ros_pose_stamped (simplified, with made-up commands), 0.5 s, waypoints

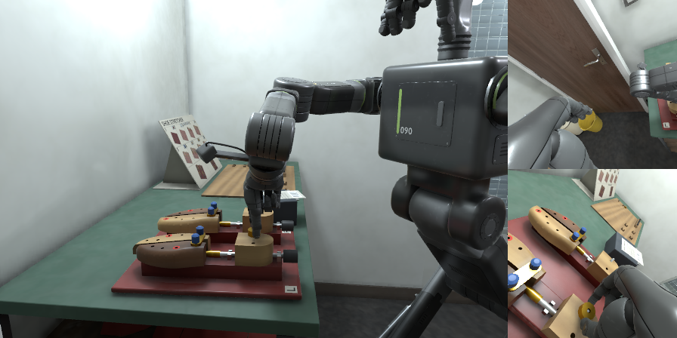R 494 -5 102, 0 0 -100, -31 -95 0, 10, tips 14 29 124, 15 64 125, 6 44 64, -10 41 57, -22 41 52. L 358 226 445, 0 0 -100, -100 -10 0, 96, tips 15 12 123, 21 -106 124, 4 -106 125, -13 -107 122, -28 -104 102. Base. Camera 736 569 361, -38 -90 -22, -92 39 0
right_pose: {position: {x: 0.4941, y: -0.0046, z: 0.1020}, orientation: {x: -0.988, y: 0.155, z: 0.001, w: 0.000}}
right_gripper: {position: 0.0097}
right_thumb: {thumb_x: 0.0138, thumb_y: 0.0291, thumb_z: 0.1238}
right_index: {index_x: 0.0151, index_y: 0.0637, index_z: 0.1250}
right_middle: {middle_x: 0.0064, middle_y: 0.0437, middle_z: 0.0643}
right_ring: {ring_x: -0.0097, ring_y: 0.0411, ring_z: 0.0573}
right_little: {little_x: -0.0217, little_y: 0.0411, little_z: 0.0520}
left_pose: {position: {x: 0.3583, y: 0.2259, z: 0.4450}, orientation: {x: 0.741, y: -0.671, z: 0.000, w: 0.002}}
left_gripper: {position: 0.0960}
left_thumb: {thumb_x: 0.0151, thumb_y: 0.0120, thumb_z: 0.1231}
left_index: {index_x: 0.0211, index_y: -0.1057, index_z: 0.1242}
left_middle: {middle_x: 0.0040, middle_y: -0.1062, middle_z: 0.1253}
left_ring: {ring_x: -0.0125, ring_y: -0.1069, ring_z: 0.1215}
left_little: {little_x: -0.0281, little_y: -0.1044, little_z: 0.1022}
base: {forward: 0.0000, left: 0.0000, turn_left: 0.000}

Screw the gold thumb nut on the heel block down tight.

right_pose: {position: {x: 0.4947, y: -0.0051, z: 0.1018}, orientation: {x: -0.950, y: 0.313, z: 0.003, w: 0.001}}
right_gripper: {position: 0.0000}
right_thumb: {thumb_x: 0.0175, thumb_y: 0.0448, thumb_z: 0.1190}
right_index: {index_x: 0.0173, index_y: 0.0494, index_z: 0.1207}
right_middle: {middle_x: 0.0064, middle_y: 0.0442, middle_z: 0.0632}
right_ring: {ring_x: -0.0107, ring_y: 0.0421, ring_z: 0.0562}
right_little: {little_x: -0.0214, little_y: 0.0415, little_z: 0.0515}
left_pose: {position: {x: 0.3584, y: 0.2252, z: 0.4448}, orientation: {x: 0.741, y: -0.671, z: 0.000, w: 0.002}}
base: {forward: 0.0000, left: -0.0001, turn_left: 0.000}
